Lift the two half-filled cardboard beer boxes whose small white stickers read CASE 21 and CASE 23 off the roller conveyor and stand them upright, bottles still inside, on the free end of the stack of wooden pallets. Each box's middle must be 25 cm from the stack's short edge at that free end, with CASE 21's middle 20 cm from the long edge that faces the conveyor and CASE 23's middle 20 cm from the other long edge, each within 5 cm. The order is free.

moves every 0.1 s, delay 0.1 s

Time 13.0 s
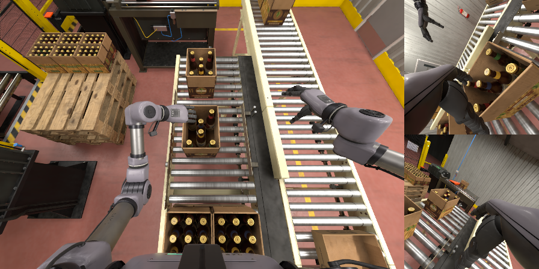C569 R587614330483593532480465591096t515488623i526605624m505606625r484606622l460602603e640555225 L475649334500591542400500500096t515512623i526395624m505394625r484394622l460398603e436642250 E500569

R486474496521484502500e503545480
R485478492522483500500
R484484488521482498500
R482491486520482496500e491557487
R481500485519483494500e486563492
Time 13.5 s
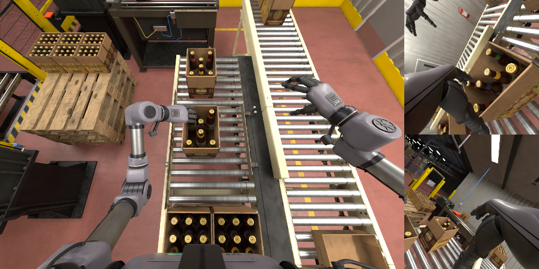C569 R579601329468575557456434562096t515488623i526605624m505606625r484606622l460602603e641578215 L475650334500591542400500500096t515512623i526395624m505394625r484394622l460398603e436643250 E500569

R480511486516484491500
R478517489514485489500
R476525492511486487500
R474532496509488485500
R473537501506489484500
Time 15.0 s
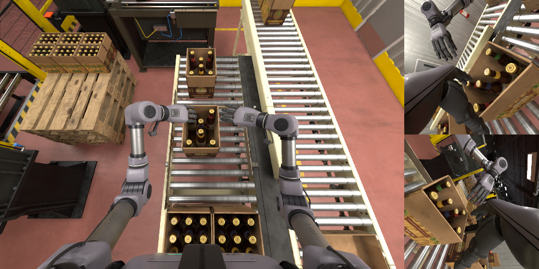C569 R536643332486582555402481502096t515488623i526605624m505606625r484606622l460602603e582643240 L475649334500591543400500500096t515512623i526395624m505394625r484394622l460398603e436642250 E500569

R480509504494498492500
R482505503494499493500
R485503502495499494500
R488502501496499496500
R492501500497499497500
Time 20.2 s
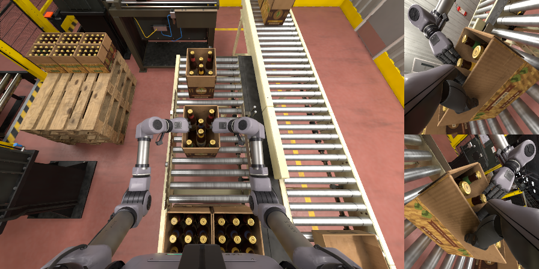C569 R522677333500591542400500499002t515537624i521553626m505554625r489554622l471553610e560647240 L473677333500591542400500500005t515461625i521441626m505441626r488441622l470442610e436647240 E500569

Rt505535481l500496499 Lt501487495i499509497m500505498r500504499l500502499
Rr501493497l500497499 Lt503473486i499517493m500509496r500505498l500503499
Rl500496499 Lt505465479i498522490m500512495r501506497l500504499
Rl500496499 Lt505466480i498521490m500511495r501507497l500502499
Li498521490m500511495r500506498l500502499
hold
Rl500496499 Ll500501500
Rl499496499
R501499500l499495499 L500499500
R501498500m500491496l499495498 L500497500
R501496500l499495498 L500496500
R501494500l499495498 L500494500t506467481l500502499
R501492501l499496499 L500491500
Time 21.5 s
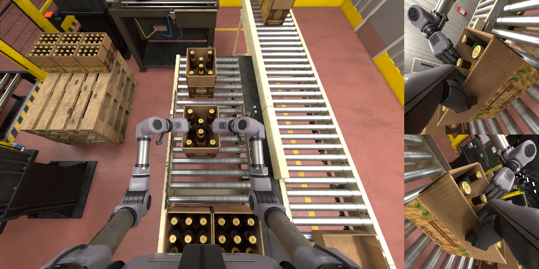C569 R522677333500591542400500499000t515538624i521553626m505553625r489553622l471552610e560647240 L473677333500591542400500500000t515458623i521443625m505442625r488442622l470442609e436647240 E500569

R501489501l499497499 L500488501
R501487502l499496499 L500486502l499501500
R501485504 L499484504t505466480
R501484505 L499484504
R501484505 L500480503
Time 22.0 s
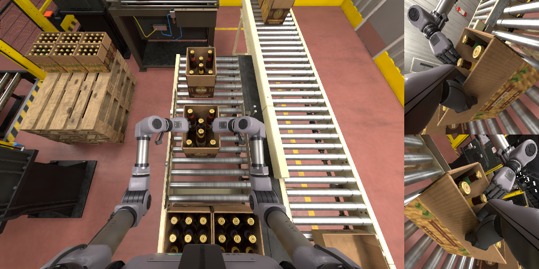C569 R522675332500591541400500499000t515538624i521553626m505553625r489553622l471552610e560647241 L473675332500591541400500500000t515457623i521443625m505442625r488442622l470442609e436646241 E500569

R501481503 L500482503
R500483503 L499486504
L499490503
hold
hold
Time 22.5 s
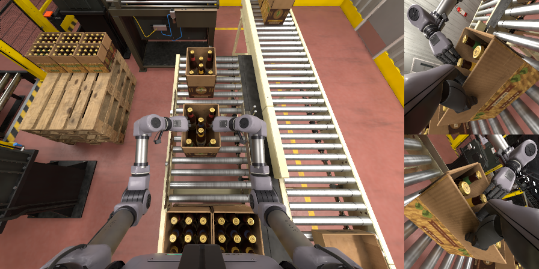C569 R522672332500591541400501499000t515538624i521553626m505553625r489553622l471552610e560646242 L473672332500591541400500500000t515457623i521443626m505442626r488442622l470442609e436646242 E500569

hold
R501489504 L500490503
R501487504 L500488503
R501483504 L500484504
R500479504 L499479504
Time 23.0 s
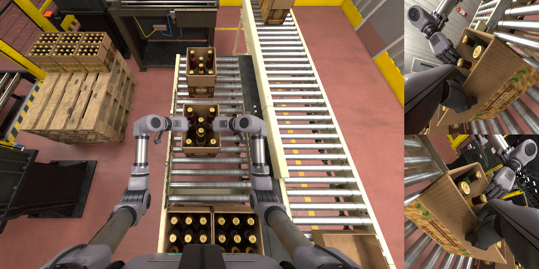C569 R522671332500591541400501499000t515538624i521553626m505553625r489553622l471552610e560646242 L473671332500591541400500500000t515457623i521443626m505442626r488442622l470442609e436646241 E500569

R500473504 L499474504
R500469504 L499470504
R501466504 L499467503
R501464504 L499465503
R501463504 L499464503
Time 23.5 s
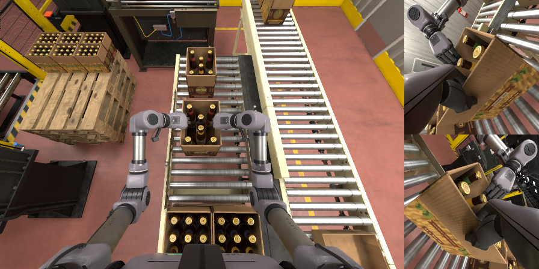C569 R522662332500591541400501499000t515538624i521553626m505553625r489553622l471552610e560645245 L473662332500591541400500500000t515457623i521443626m505442626r488442622l470442609e435645244 E500569

R501463504 L499464503
R500466504 L499467503
R500468503 L499469503
R500472503 L499473503
R501477503 L499477502
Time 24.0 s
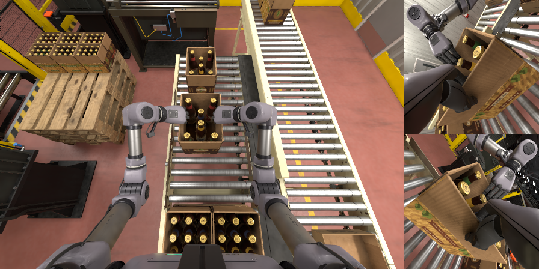C569 R522648332500591541400501499000t515538624i521553626m505553625r489553622l471552610e561642251 L473648332500591541400500500000t515457623i521442626m505442626r488442622l470442609e434642250 E500569

R501483503 L499483502
R501486503 L500487503
hold
L499491502
hold
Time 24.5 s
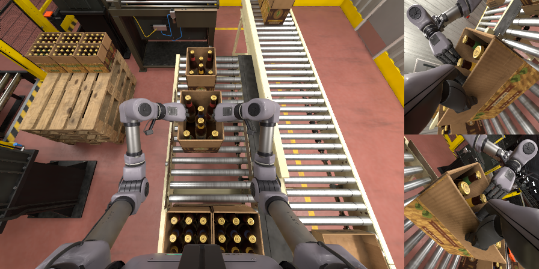C569 R522644332500591541400501499000t515538624i521553626m505553625r489553622l471552610e561641253 L473644332500591541400500500000t515457623i521442626m505442626r488442622l470442609e434641252 E500569

hold
B500501500
B502505502
B507513506
L498490503 B512523511
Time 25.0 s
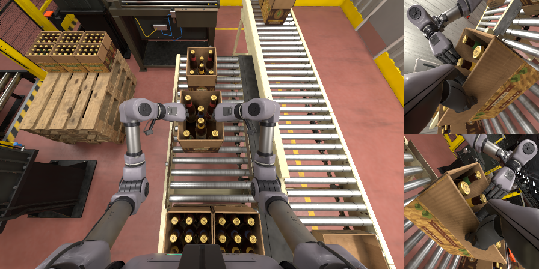C569 R523644332500591541400501499000t515538624i521553626m505553625r489553622l471552610e562641252 L473644332500591541400500500000t515457623i521442626m505442626r488442622l470442609e435641252 E500569

B516533515
B519541518
B522548522
B524552524
B526556526
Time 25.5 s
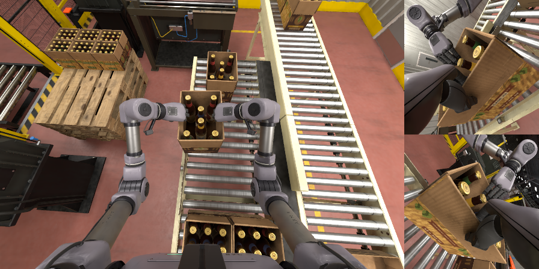C569 R522644332500591541400501499000t515538624i521553626m505554625r489553622l471552610e564641251 L473644332500591541400500500000t515457623i521442626m505442626r488442622l470442609e437641252 E500569

B528560527
B528561528
B527559527
B526557526
B525553524
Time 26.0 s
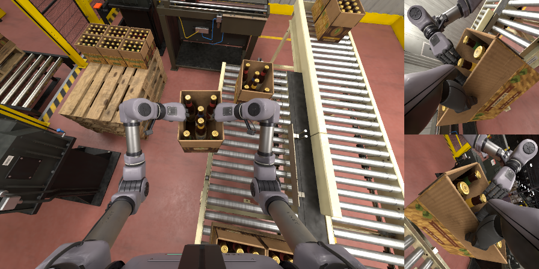C569 R522644332500591541400501499000t515538624i521553626m505554625r489553622l471552610e565641250 L473644332500591541400500500000t515457623i521442626m505442626r488442622l470442609e438641251 E500569

B522547522
B519541519
R501490502 B516534516
B512525512
B508515507
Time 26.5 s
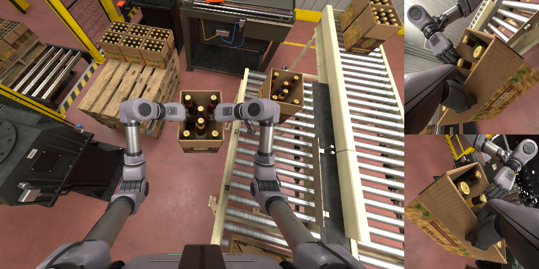C569 R522644332500591541400500499000t515538624i521553626m505554625r489553622l471552610e563641252 L473644332500591541400500500000t515457623i521442626m505442626r488442622l470442609e436641252 E500569

hold
B502500501
B505498503
B509497506
B513497508
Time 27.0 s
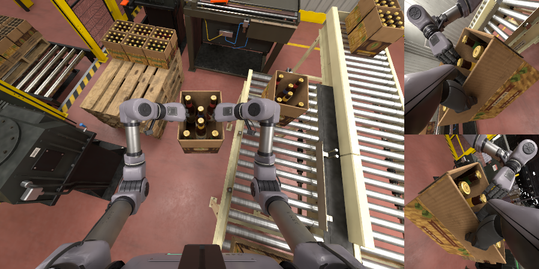C569 R522644332500591541400501499000t515538624i521553626m505554625r489553622l471552610e561641252 L473644332500591541400500500000t515457623i521442626m505442626r488442622l470442609e434641252 E500569

B518496511
B522495513
B525495515
B528494517
B531493520
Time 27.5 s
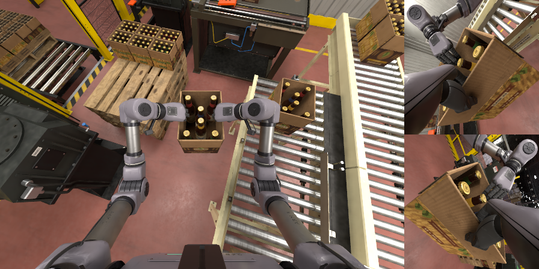C569 R522644332500591541400501499000t515538624i521553626m505554625r489553622l471552610e561641251 L473644332500591541400500500000t515457623i521442626m505442626r488442622l470442609e434641251 E500569

B535492522
B540491524
B542490525
B545490528
B548489530
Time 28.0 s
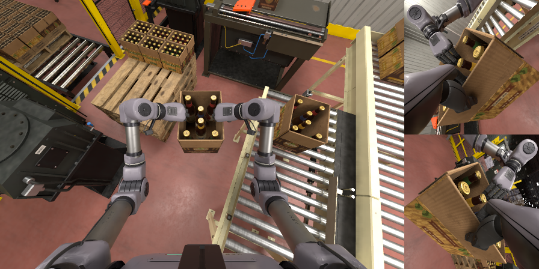C569 R522644332500591541400501499000t515538624i521553626m505554625r489553622l471552610e561641249 L473644332500591541400500500000t515457623i521442626m505442626r488442622l470442609e434641251 E500569

B551489531
B555488533
B556488534
B559487536
B561487538
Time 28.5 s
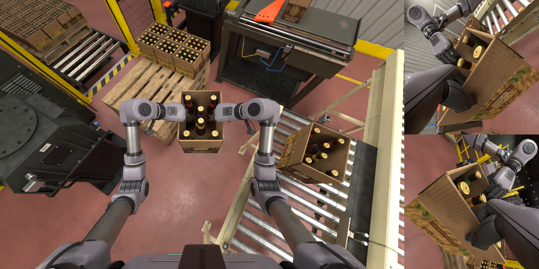C569 R522644332500591541400501499000t515538624i521553626m505554625r489553622l471552610e561641248 L473644332500591541400500500000t515457623i521442626m505442626r488442622l470442609e434641250 E500569

B562487538
B565486539
B566486540
B569485543
B570485543
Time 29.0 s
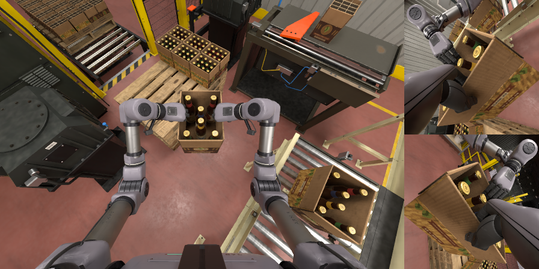C569 R522644332500591541400501499000t515538624i521553626m505554625r489553622l471552610e561641248 L473644332500591541400500500000t515457623i521442626m505442626r488442622l470442609e434641250 E500569

B571485543
B572485544
B572485544
B573485545
B573485544
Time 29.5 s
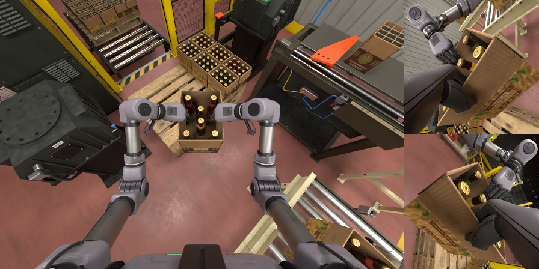C569 R522644332500591541400501499000t515538624i521553626m505554625r489553622l471552610e561641248 L473644332500591541400500500000t515457623i521442626m505442626r488442622l470442609e434641249 E500569

B574485545
B575484546
B573485545
B574485545
B573485544
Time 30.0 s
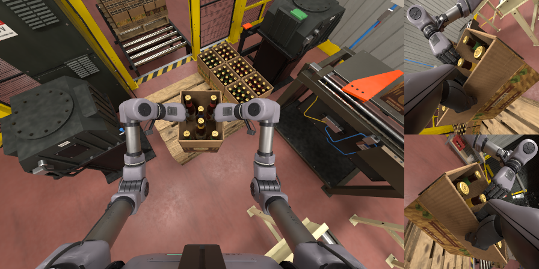C569 R522644332500591541400501499000t515538624i521553626m505554625r489553622l471552610e561641247 L473644332500591541400500500000t515457623i521442626m505442626r488442622l470442609e434641249 E500569

B570485543
B570485543
B568485542
B566486540
B565486540
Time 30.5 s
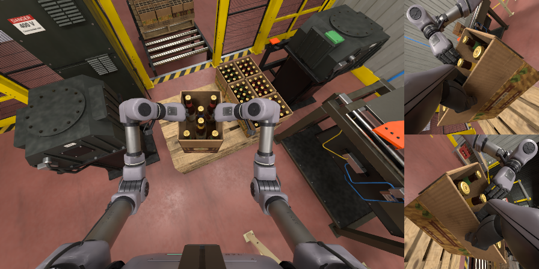C569 R522644332500591541400501499000t515538624i521553626m505554625r489553622l471552610e561641248 L473644332500591541400500500000t515457623i521442626m505442626r488442622l470442609e434641250 E500569

B565486539
B560487537
B558488536
B556488534
B553488532
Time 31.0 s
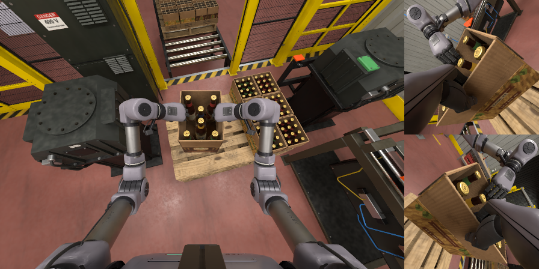C569 R522644332500591541400501499000t515538624i521553626m505554625r489553622l471552610e561641249 L473644332500591541400500500000t515457623i521442626m505442626r488442622l470442609e434641250 E500569

B551489531
B548489530
B545490528
B542490526
B538491523
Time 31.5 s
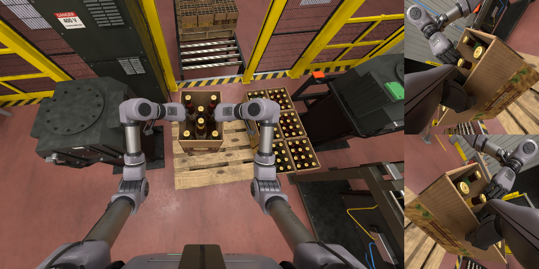C569 R522644332500591541400501499000t515538624i521553626m505554625r489553622l471552610e561641250 L473644332500591541400500500000t515457623i521442626m505442626r488442622l470442609e434641251 E500569

B536492522
B532493520
B527493517
B524494515
B521495513
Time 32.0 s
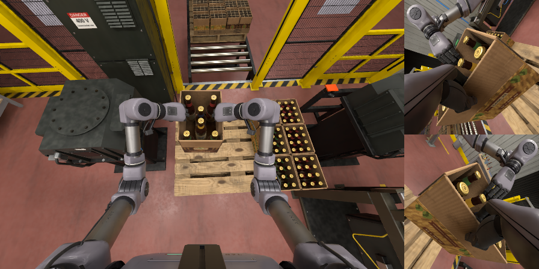C569 R522644332500591541400501499000t515538624i521553626m505554625r489553622l471552610e561641251 L473644332500591541400500500000t515457623i521442626m505442626r488442622l470442609e434641251 E500569

B517496510
B514497508
B510498506
B505498503
hold
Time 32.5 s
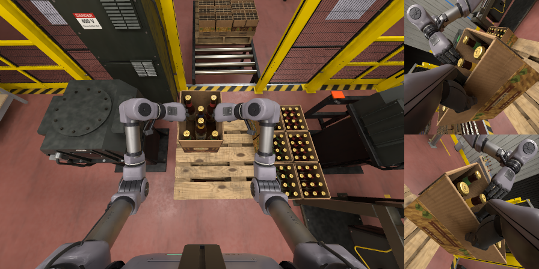C569 R522644332500591541400501499000t515538624i521553626m505554625r489553622l471552610e561641252 L473644332500591541400500500000t515457623i521442626m505442626r488442622l470442609e434641252 E500569

hold
hold
hold
hold
R500494501500500500500 L500494501500500500500
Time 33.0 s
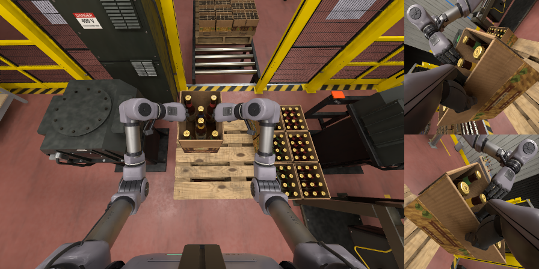C569 R522644332500591541400501499000t515538624i521553626m505554625r489553622l471552610e561641253 L473644332500591541400500500000t515457623i521442626m505442626r488442622l470442609e434641252 E500569

R500496501 L500496501
R500497502e501505502 L500498501e499504502
R500499502e501509503 L500500502e499509503
R500502502e501512502 L500503502e499512503
R500505503e501513502 L500505503e499513502
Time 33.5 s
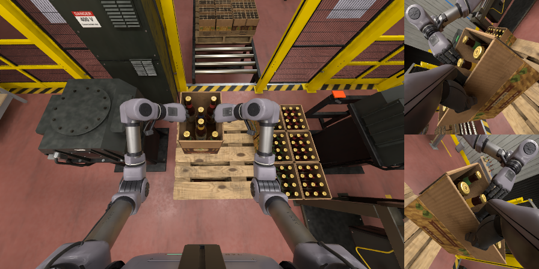C569 R522645331500592539400501498000t515538624i521553626m505554625r489553622l471552610e561641253 L473645332499592540400499500000t515457623i521442626m505442626r488442622l470442609e434640252 E500569

R500508503e501516502 L500508503e499516502
R500511502e501519502 L500511502e499518502
R500514502e501521501 L500514502e499520501
R500517503e500521499 L500517502e499521499
R500514503e500520501 L499514502e499520500
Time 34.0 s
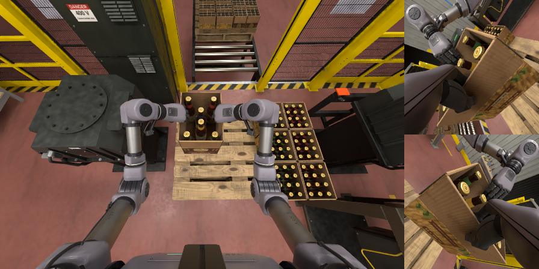C569 R522646331500592540400501498000t515538624i521553626m505554625r489553622l471552610e561641252 L473646332499592540400499500000t515457623i521442626m505442626r488442622l470442609e434640252 E500569

R500511503e500519502 L499512503e498519502
R500509503e501519502 L500510503e499519503
R500510503e501519502 L500510503e499519502
R500511503e501519502 L500511503e499519502
R500510503e500518502 L499511503e498518502
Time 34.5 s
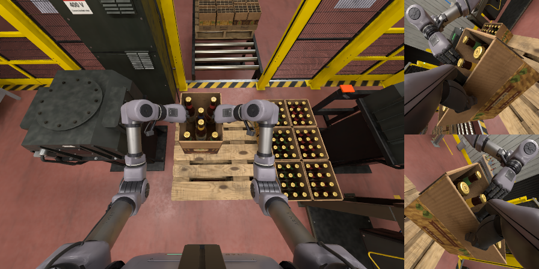C569 R522647331500592540400501498000t515538624i521553626m505554625r489553622l471552610e561641252 L473647332499592540400499500000t515457623i521442626m505442626r488442622l470442609e434640251 E500569

R500509503e501518502 L500510503e498518502
R500509503e501518503 L500509502e499518503
R500510503e501518502 L500510502e498518502
R500510503e501518502 L499510503e498518502
R500510503e500519502 L499511503e498519502
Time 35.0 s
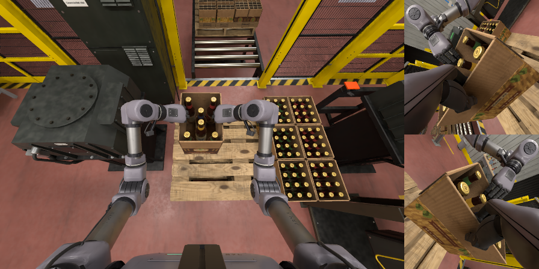C569 R522647332500592540400501498000t515538624i521553626m505554625r489553622l471552610e561641252 L473647332499592540400499500000t515457623i521442626m505442626r488442622l470442609e434641251 E500569

R500509503e500519503 L500510503e499519503
R500510503e501519502 L500511503e499519502
R500511503e501519502 L500511503e499519502
R500511503e501519502 L500510502e499519502
R500510504e501519503 L500510503e498519503
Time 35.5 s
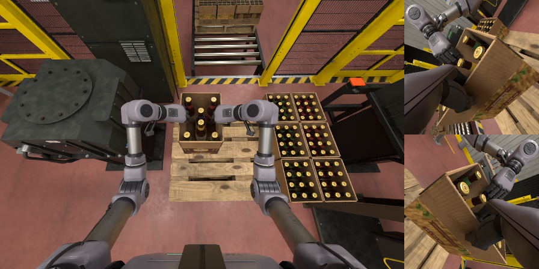C569 R522647331500592540400501498000t515538624i521553626m505554625r489553622l471552610e561641252 L473647332499592540400499500000t515457623i521442626m505442626r488442622l470442609e434640251 E500569

R500509503e501518503 L500510503e498518503
R500509503e500518502 L500510503e498518503
R500511503e500519502 L500511503e498519502
R500511503e500520502 L499511503e498519502
R500510503e500519503 L499510503e498519503
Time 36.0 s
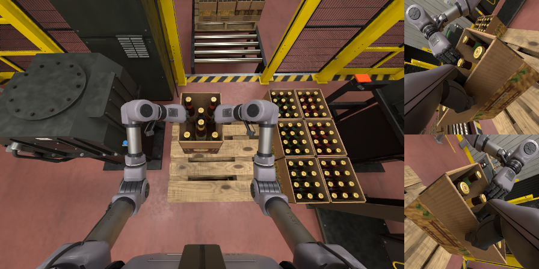C569 R522647331500592540400501498000t515538624i521553626m505554625r489553622l471552610e561641252 L473647332499592540400499500000t515457623i521442626m505442626r488442622l470442609e434640251 E500569

R500511504e500520502 L500511503e499520502
R500512504e501520502 L500513503e499520501
R500511503e501519502 L500512503e499519502
R500510503e501519502 L500511503e498519502
R500510503e501519502 L500510503e498519502
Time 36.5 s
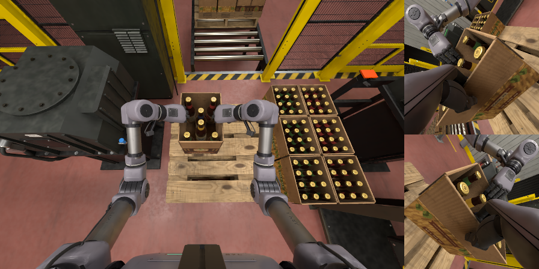C569 R522647331500592540400501498000t515538624i521553626m505554625r489553622l471552610e561641252 L473647332499592540400499500000t515457623i521442626m505442626r488442622l470442609e434641251 E500569

R500511503e501520502 L499511503e498519502
R500511503e500519502 L499511503e498519502
R500510504e500519503 L500510503e499519503
R500509504e501519503 L500510503e499519503
R500511504e501519502 L500511503e499519502
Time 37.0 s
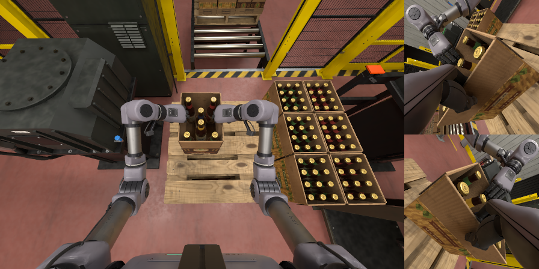C569 R522647332500592540400501498000t515538624i521553626m505554625r489553622l471552610e561641252 L473646332499592540400499500000t515457623i521442626m505442626r488442622l470442609e434640252 E500569

R500511503e501519502 L500512503e499519502
R500510503e501519502 L499510503e499518502
R500510503e501519502 L500510504e498519503
R500510504e500519502 L500510504e499519503
R500508504e501518503 L500509503e498518503
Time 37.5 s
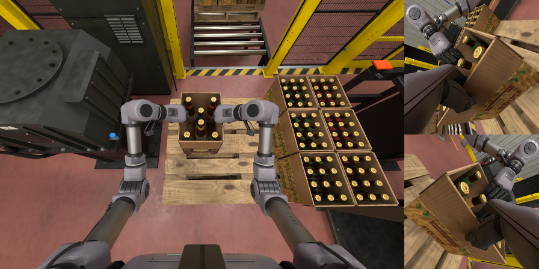C569 R522647331500592540400501498000t515538624i521553626m505554625r489553622l471552610e561641252 L473646332499592540400499500000t515457623i521442626m505442626r488442622l470442609e434640252 E500569

R500506504e501518505 L500506503e498518504
R500502503e501515505 L499502503e498514505
R500498503 L499499504
R500495504e500504502 L500496504e499504502
R500494504 L500494503
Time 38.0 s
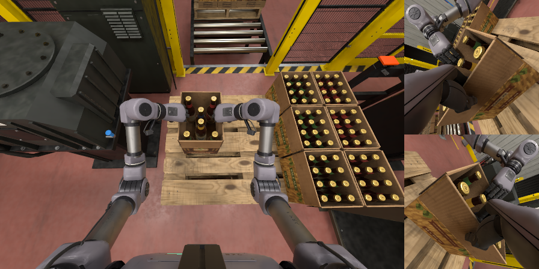C569 R522645331500592540400501498000t515538624i521553626m505554625r489553622l471552610e561641253 L473645332499592540400499500000t515457623i521442626m505442626r488442622l470442609e434641252 E500569

hold
hold
hold
hold
R500495503e501504502 L500496503e499503502
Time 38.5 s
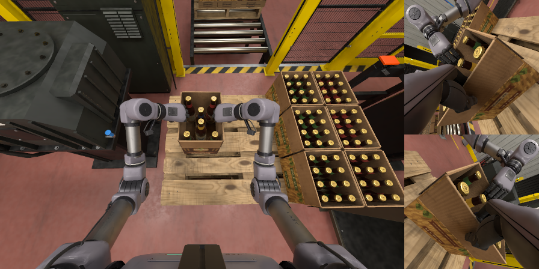C569 R522645332500592540400501498000t515538624i521553626m505554625r489553622l471552610e561641253 L473645332499592540400499500000t515457623i521442626m505442626r488442622l470442609e434641252 E500569

R500502504e501511502 L500503503e499511502
R500510503e501518502 L500511503e499517501
R500516503e500521500 L500516503e499520500
R500517503e500521499 L499517503e499521499
R500512503e500519501 L499512503e498519501
